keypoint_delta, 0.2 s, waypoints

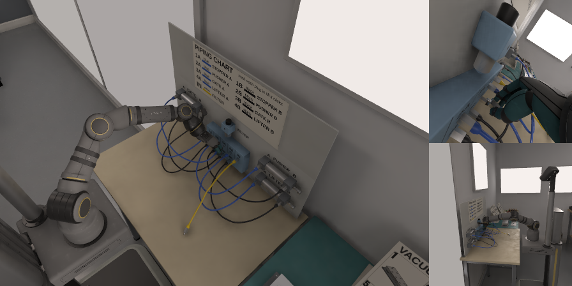R 18 932 767, 31 95 6, 64 -16 -75, 8, tips 13 27 104, 19 48 106, 4 48 105. Base. Camera 1058, 0 75 66, 100 -1 0

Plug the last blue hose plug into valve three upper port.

R505505505506498494496500506t502524490i498487495m500491496 B500500500
